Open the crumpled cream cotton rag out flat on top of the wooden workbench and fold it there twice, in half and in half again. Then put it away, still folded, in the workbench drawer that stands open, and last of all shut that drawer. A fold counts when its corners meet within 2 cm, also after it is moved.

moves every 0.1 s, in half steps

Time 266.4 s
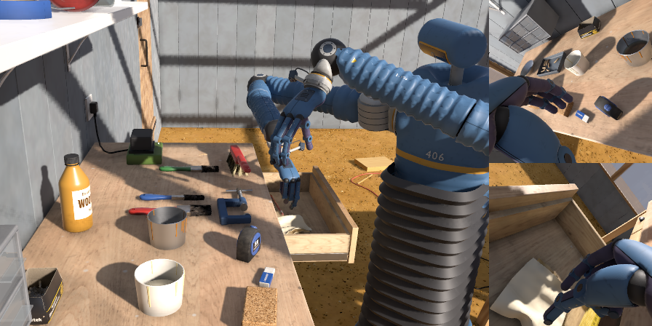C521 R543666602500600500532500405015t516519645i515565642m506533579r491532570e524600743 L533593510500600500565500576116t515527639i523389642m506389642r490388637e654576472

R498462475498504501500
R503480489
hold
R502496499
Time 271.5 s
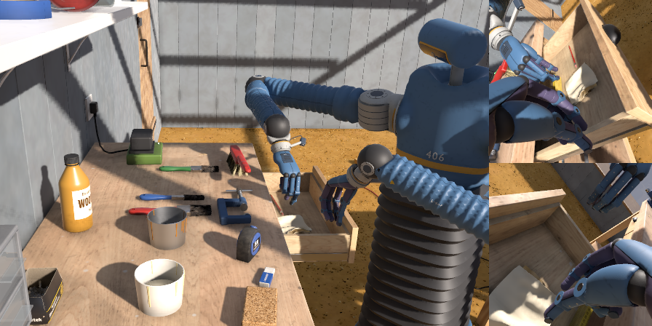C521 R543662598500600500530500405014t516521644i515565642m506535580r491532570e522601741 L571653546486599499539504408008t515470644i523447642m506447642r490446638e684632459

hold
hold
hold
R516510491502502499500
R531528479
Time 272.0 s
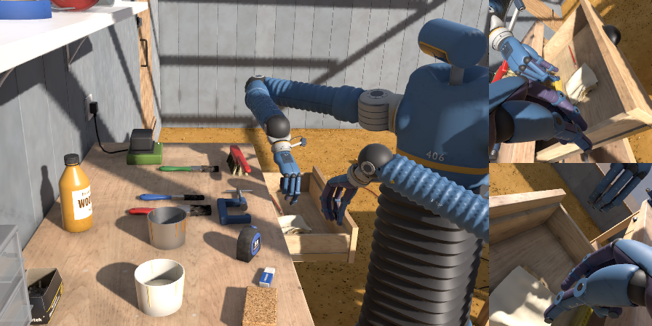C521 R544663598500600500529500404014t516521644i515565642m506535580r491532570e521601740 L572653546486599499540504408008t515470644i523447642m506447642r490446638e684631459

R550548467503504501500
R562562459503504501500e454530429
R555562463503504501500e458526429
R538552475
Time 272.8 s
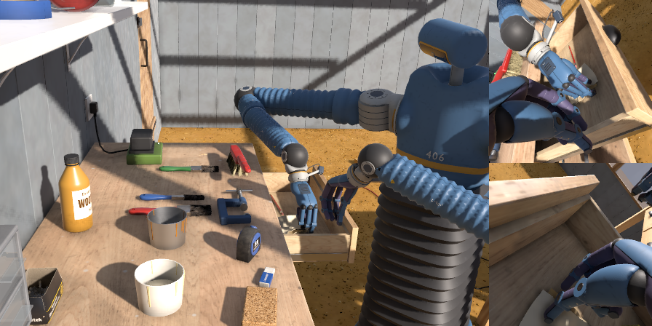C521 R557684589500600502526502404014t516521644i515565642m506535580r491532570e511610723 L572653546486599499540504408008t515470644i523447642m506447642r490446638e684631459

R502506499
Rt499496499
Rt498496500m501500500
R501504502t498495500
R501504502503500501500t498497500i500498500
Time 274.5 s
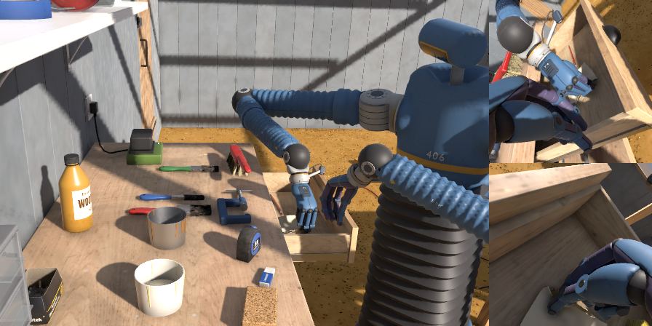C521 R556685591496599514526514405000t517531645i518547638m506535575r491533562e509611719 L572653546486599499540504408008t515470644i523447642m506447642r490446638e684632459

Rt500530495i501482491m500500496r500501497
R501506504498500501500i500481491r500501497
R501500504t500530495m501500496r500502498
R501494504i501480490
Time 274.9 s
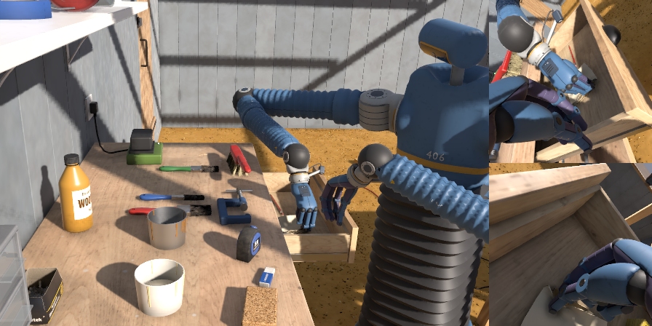C521 R556685591496599513526513404000t516532644i518547639m506536573r491535558e509610720 L572653546486599499540504408008t515470644i523447642m506447642r490446638e684632459

R501482504t501530495m501500496
R499470504t501530495i501479489
R501470504i501478489
R503476503
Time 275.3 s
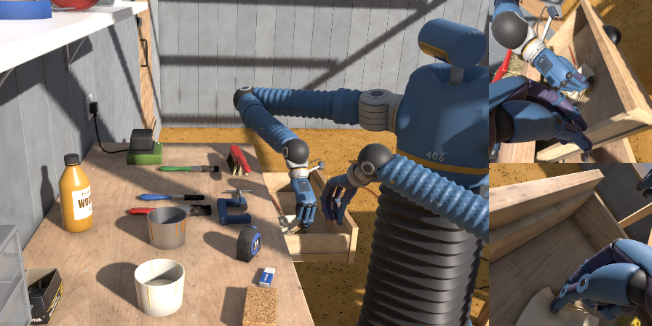C521 R555681592496599512526513404000t515534644i515548639m506536572r491536558e510609722 L571653546486599499540504408008t515470644i523447642m506447642r490446638e684631459

Rt503531495
hold
Rm500500496
Ri502477488
hold
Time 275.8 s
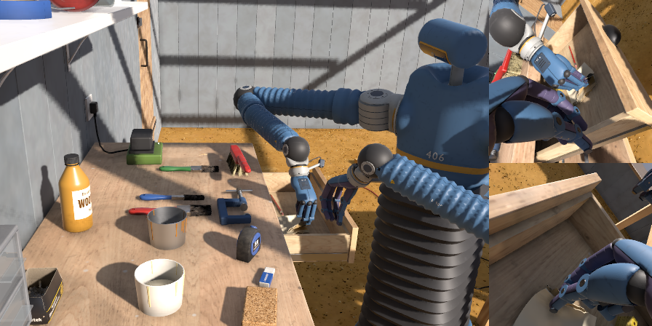C521 R556680592496599512526513404000t516534644i517548640m506536571r491536558e510609722 L571653546486599499540504408008t515470644i523447642m506447642r490446638e684631459

R502500499497500499500
R500506500495500497500m501500496
R498514501491500497500
R498518501487500498500
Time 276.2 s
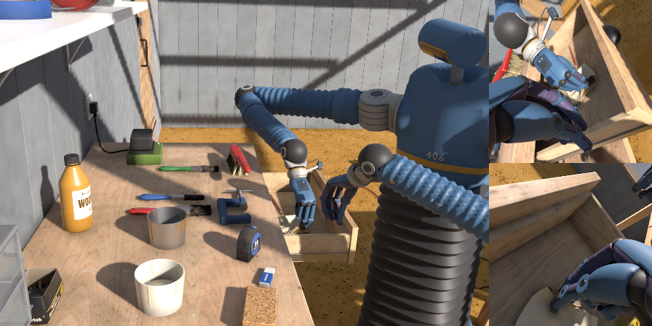C521 R555682592498600507526508404000t515534644i517548640m506536571r491536558e512609724 L571653546486599499540504408008t515470644i523447642m506447642r490446638e684631459

R498516501489500497500
R499510498493500498500t502530495i503478489m500500497
R501504497t501522497i501484493m500500499r500498503
R504500494t500506499i500496499m500498504r500496508
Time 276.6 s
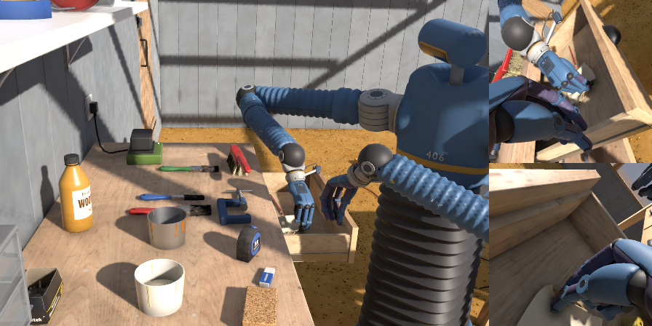C521 R555684591499600503527503404000t514534644i515548640m506536571r491535559e513609727 L571653546486599499540504408008t515470644i523447642m506447642r490446638e684632459

R504498494t501493500i500508502m501500505r500497508
R504496494501500502500t500495500i500506502m500501505r500499507
R504496494t499491500i500509502m500501505r500499506
R504498492t498494500i500503501m500500503
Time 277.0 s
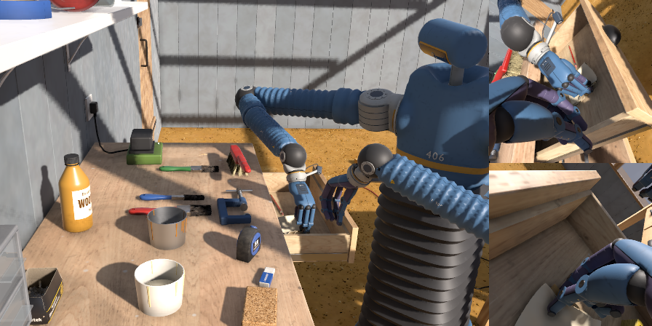C521 R555684590499600503526504404003t516528644i515557642m506535576r491532569e512609725 L571653546486599499540504408008t515470644i523447642m506447642r490446638e684632459

R504498492t498493500i500504500m500500503
Rt498496500i500501500m500500503
R503496497t498493500i500504500
R503494497t498490500i500506500
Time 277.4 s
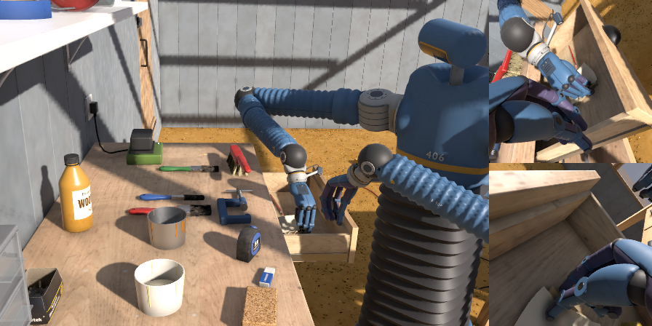C521 R555684589499600503526504404010t516522644i515560642m506534577r491531570e511610724 L571653546486599499540504408008t515470644i523447642m506447642r490446638e684632459

R504484499t498490500m501500503
R501468502t499496500
R494448506t499501500
R485430513m500501502
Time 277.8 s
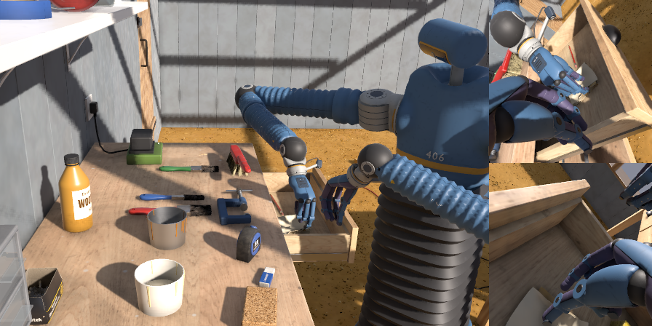C521 R554677590499600503526504404016t517518645i515564642m506533578r491531570e512608725 L571653546486599499540504408008t515470644i523447642m506447642r490446638e684632459

R466422526497498499500
R451426537495496497500
R455440536495496497500
R466458526497496499500
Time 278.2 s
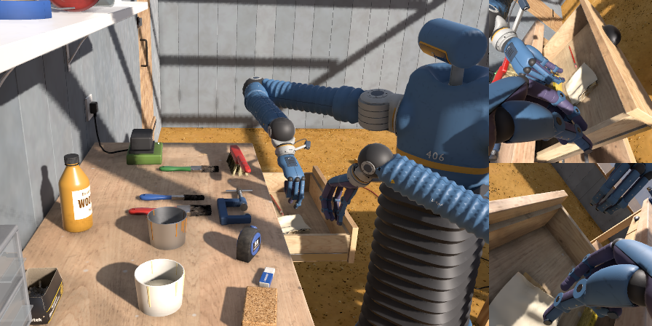C521 R546664596500600500528500404015t516519645i515564642m506534579r491531570e520602737 L572653546486599499540504408008t515470644i523447642m506447642r490446638e684631459

R483478512
hold
R502496499t499500499m500501502
hold
hold
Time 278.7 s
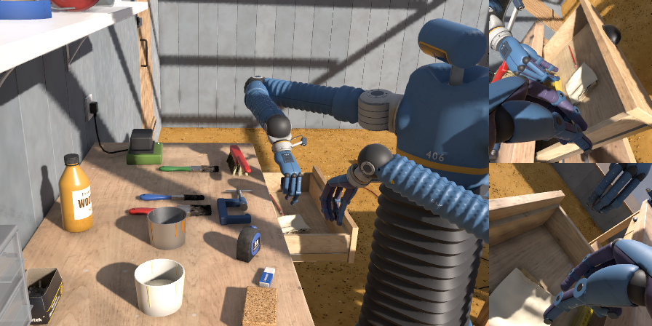C521 R544662597500600500529500404013t517521644i515564642m506534579r491531570e521601740 L571653546486599499539504408008t515470644i523447642m506447642r490446638e684632459

hold
R517510493501498502500i500499500
R532524481503496501500
R552542466505492503500
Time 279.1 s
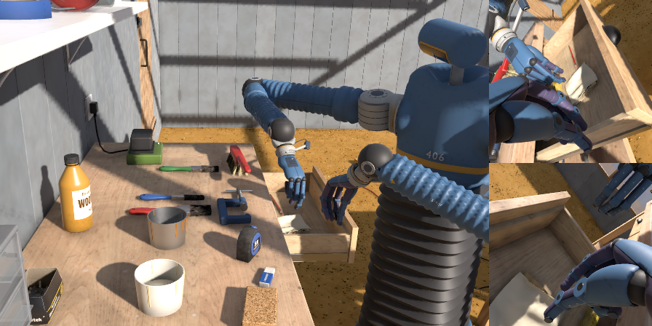C521 R548665595499600501531501405013t517521644i515564642m506534580r491531570e519603736 L572653546486599499540504408008t515470644i523447642m506447642r490446638e684632459

R566556458508488504500e445528415
R568562457507488502500
R559558462505490503500m500500502
R541552476
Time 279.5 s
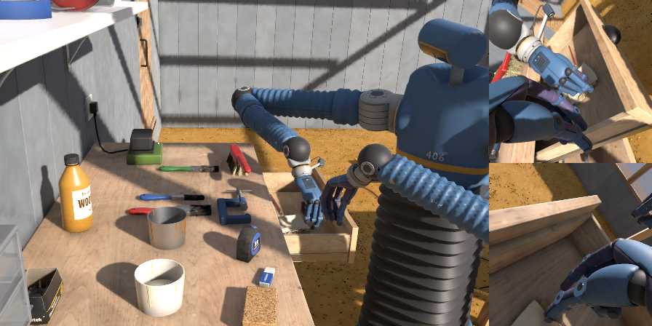C521 R560679586497600506539507408013t517521644i515564642m506534580r491531570e508609719 L571653546486599499539504408008t515470644i523447642m506447642r490446638e684632459

R522542489503498501500
R508530499
R504518501m500500501
R502508499
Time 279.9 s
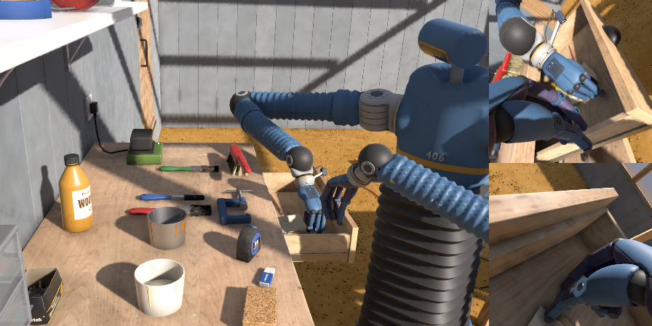C521 R562685586497600507539508408013t516521644i515564642m506534580r491531570e507612714 L572653546486599499540504408008t515470644i523447642m506447642r490446638e684632459

R502498499t498498500m501500500
R502484499t498498500
R501468502
R490442509497500499500
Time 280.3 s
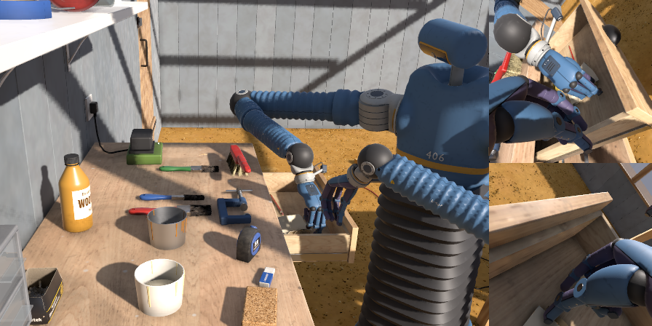C521 R561681586497600507539507408014t516520645i515564642m506534580r491531570e507612715 L571653546486599499540504408008t515470644i523447642m506447642r490446638e684632459

R476422518496500499500
R459410528496500499500
R447410536495500497500t498500500
R441410540494500496500
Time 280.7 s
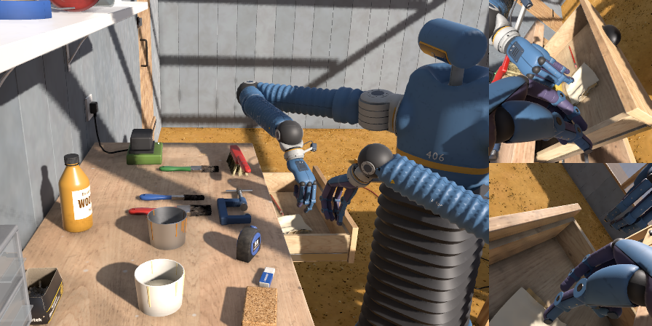C521 R552663592499600503539503408014t516520645i515564642m506534580r491531570e513605728 L572653546486599499540504408008t515470644i523447642m506447642r490446638e684632459

R440410542495500497500
R445406543496498499500t499499499m500501501
R448404542497498499500
R455404542
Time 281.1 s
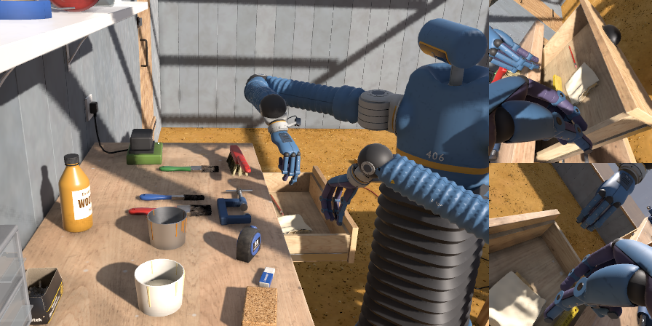C521 R540643601500600499540500408013t517522644i515564642m506534580r491531570e523600742 L571653546486599499540504408008t515470644i523447642m506447642r490446638e684632459

R455402542500498500500
R455402544
R457402543e512502517
R457404543502498499500
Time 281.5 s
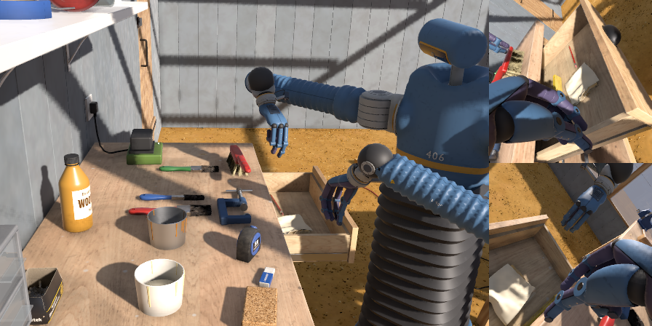C521 R530624610500600499541499409012t517522644i515564642m506535580r491531570e528598748 L571653546486599499540504408008t515470644i523447642m506447642r490446638e684632459

R459404543
R469424533502498499500
R480448521m500500502
R491472511
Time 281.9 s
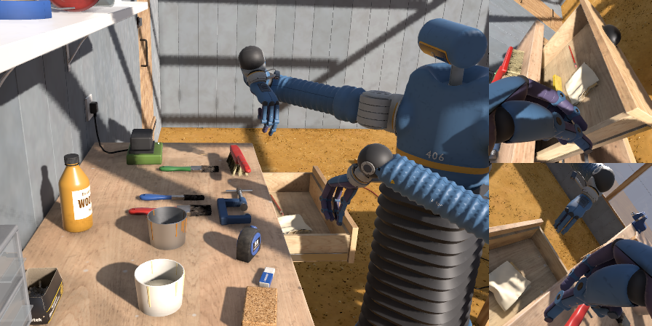C521 R523610617501600500542499409012t517522644i515564642m506535580r491531570e529598749 L571653546486599499540504408008t515470644i523447642m506447642r490446638e684632459

R499488503501500502500
hold
hold
L516496510501504502500
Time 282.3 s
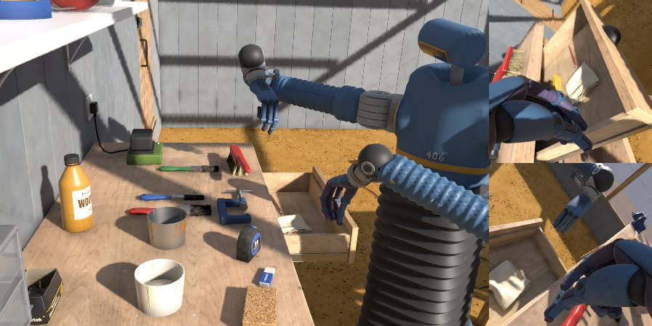C521 R523609617500600500542500409012t517522644i515564642m506534581r491531570e529598749 L572653546486599499539504408008t515470644i523447642m506447642r490446638e684632459

L533496523499506503500
L557496538499510503500
R503496501 L572496554497514503500
L579496563497516503500
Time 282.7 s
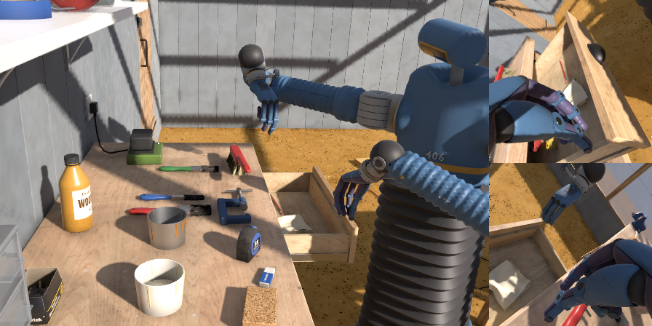C521 R523609617500600500542500409012t517522644i515564642m506534581r491531570e529598749 L584653555484599498531503405008t515470644i523447642m506447642r490446638e687633459

Rt499497498 L575498570497516505500e501502502
L559506580498518507500e482506508
L544512591496520508500
L533516595494520508500
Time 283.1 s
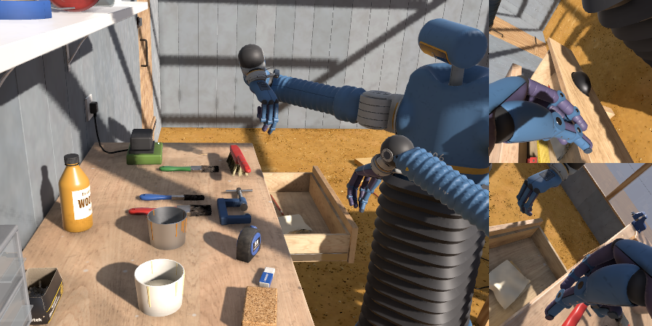C521 R523609617500600500542500409010t517524644i515564642m506535581r491531570e529598749 L595655573478598498518502402008t515470644i523447642m506447642r490447638e684634460

L528522592495518512500
L524538574497514516500
L520554555496508520500
L516568537497504524500
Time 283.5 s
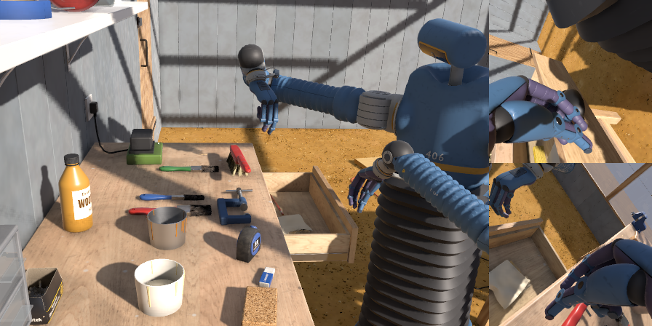C521 R523609617500600500542500409010t517524644i515564642m506535581r491531570e529598749 L598664587466594496509500400008t515470644i523447642m506447642r490447638e677641465

L515572527498502526500
L512558517499500521500
L508536512499500515500
L506518506
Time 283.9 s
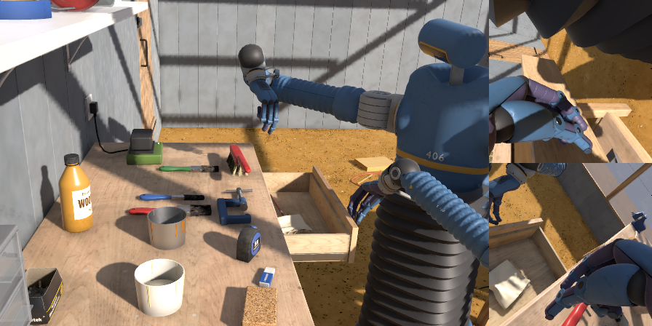C521 R523609617500600500542500409010t517524644i515564642m506535581r491531570e529598749 L599675591454589496509500400008t515470644i523447642m506447642r490447638e683654468

L503504503501500502500
L502498499
hold
hold
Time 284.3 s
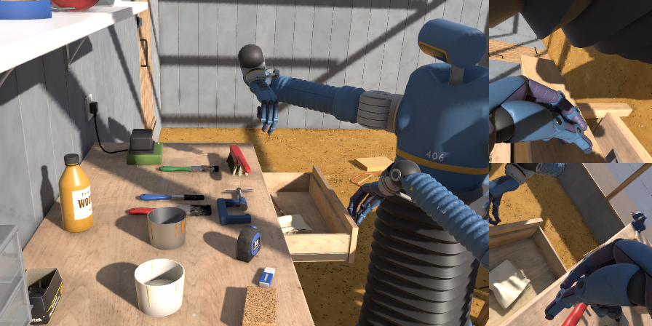C521 R523609617500600500542500409010t517524644i515564642m506535581r491531570e529598749 L599676591454588496509500400008t515470644i523447642m506447642r490447638e684655468

hold
L494500500499500504500
L485504499501500508500
L472510497499500511500
L463514495499500515500
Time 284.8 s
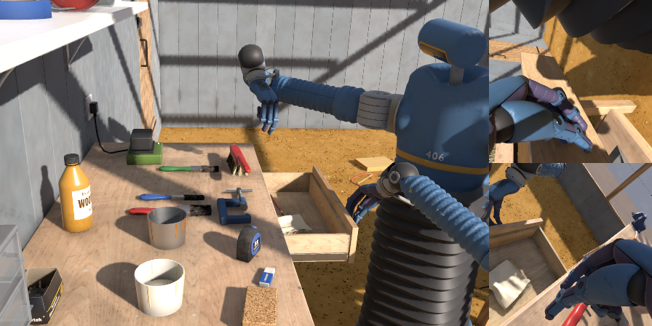C521 R523609617500600500542500409010t517524644i515564642m506535581r491531570e529598749 L595677590449586496509500400008t515470644i523447642m506447642r490447638e684656468

L457518497498500520500
L450518495497500522500
L434516490497500524500r499497502
L423512489498500526500r499496503
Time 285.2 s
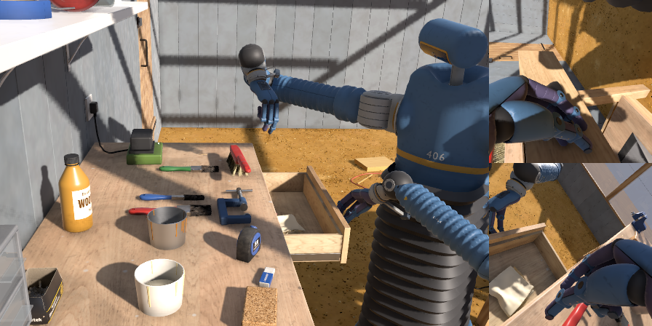C521 R523609617500600500542500409010t517524644i515564642m506535581r491531570e529598749 L585680590437577495508500400008t515470644i523447642m506447642r490450635e685662471

R502498499 L415510490497498530500r499495504
L411506491498498532500r499495504
L409506492498500532500r499495504
L408504490498500532500r499494504
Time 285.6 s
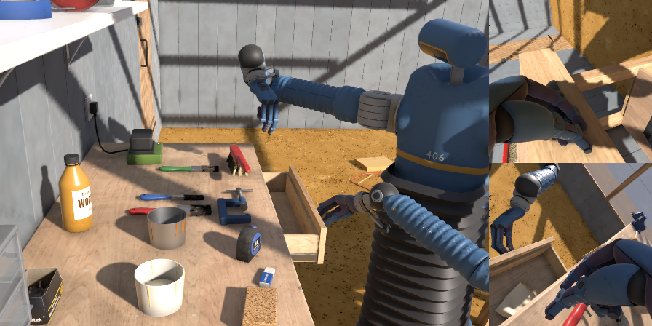C521 R523609617500600500542500409010t517524644i515564642m506535581r491531570e529598749 L566681588421561493509500400008t515470644i523447642m506447642r490449636e683668475

L408502490498500532500r499493504
L408502490498500532500r499493504
L409500492497498530500
L413500492497498528500r498493504
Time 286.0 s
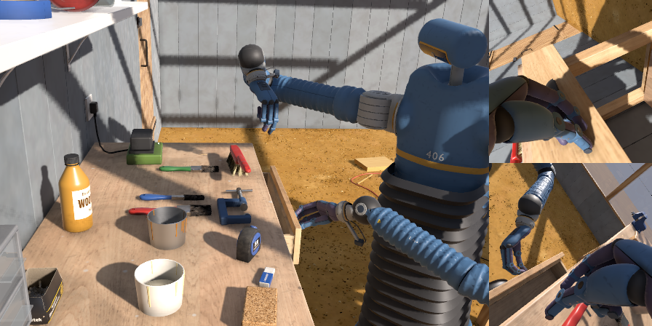C521 R523609617500600500542500409010t517524644i515564642m506535581r491531570e529598749 L547682586409542492509500400008t515470644i523447642m506447642r490448637e680675481

L422498494497500522500
L433498494498500513500r498493504
L441494494500500506500
L448494494r499492504
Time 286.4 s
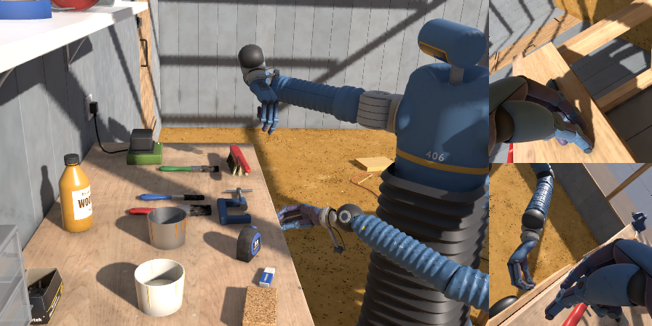C521 R523609617500600500542500409010t517524644i515564642m506535581r491531570e529598749 L533682585405531492509500400008t515470644i523447642m506447642r489447637e674676485

L450494495
L450494495r500493504
L450494495r500493504
L450494495
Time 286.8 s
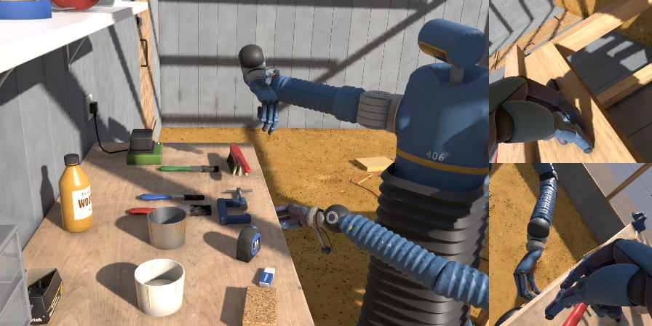C521 R523609617500600500542500409010t517524644i515564642m506535581r491531570e529598749 L523682584405530492508500400008t515470644i523447642m506447642r489447637e667672486

L450494495
L452494495
L461496496r499492504
L474496498
